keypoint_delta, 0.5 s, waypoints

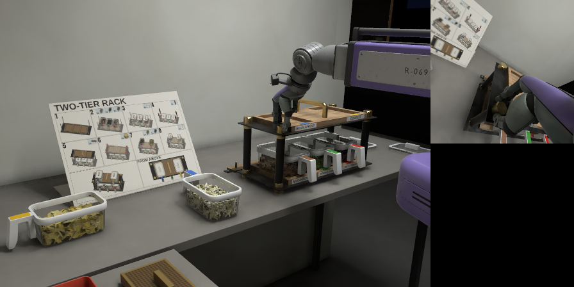R 191 273 1158, 0 100 1, -28 -1 96, 24, tips 14 29 122, 26 67 123, 7 69 123, -8 28 66, -17 31 57. Base. Camera 1274, 0 27 96, 100 0 0

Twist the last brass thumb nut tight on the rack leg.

R500500502524500523477501473t501497500i498493499m499496500r499503512l499501513 B500500500
